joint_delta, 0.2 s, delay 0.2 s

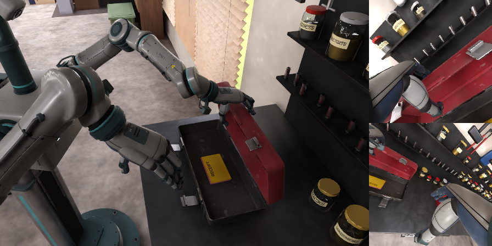R joints 126 63 95 94 51 116 172, 526 -287 356, 0 0 -100, 100 0 0, 93, tips 15 -10 122, 21 103 119, 4 105 123, -13 105 119, -28 101 98. L joints 128 11 54 72 -80 -78 107, 716 65 231, 30 12 -95, -88 -36 -32, 76, tips 15 -5 122, 21 -98 121, 4 -96 123, -13 -98 120, -28 -90 104. Torso joints 755. Camera 641 -612 777, -11 75 -65, 99 14 -1

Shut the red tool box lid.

R501499500499500501499500 L562505471671497472650502t500507500i500501501m500499500r500501500l500494498
